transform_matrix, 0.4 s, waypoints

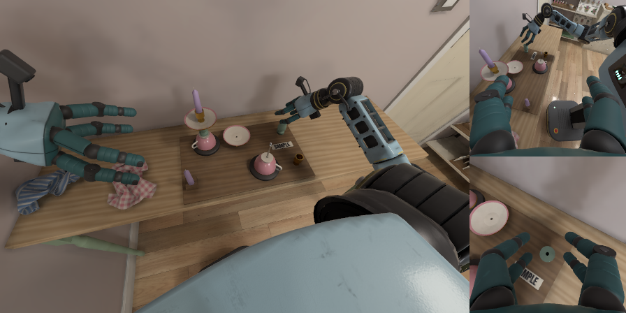R 478 -446 116, 62 20 -76, 30 -95 0, 51, tips 19 -34 131, 19 34 131, -19 34 131, -19 -33 131. L 356 38 349, -10 -82 -56, -99 3 13, 112, tips 19 66 131, 19 -66 131, -19 -66 131, -19 66 131. Camera 116 -34 568, 50 -26 -83, -46 -89 0
right matrix: 0.727 0.299 0.618 0.478 0.226 -0.954 0.195 -0.446 0.648 -0.002 -0.762 0.116; gripper: 0.051; thumb: 0.019 -0.034 0.131; index: 0.019 0.034 0.131; middle: -0.019 0.034 0.131; ring: -0.019 -0.033 0.131
left matrix: 0.095 -0.991 -0.097 0.356 -0.567 0.026 -0.823 0.038 0.818 0.133 -0.559 0.349; gripper: 0.112; thumb: 0.019 0.066 0.131; index: 0.019 -0.066 0.131; middle: -0.019 -0.066 0.131; ring: -0.019 0.066 0.131

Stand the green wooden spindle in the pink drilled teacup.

right matrix: 0.727 0.299 0.618 0.483 0.226 -0.954 0.195 -0.444 0.648 -0.002 -0.762 0.094; middle: -0.019 0.034 0.132; ring: -0.019 -0.034 0.131
left matrix: 0.094 -0.991 -0.097 0.356 -0.566 0.027 -0.824 0.038 0.819 0.132 -0.559 0.349
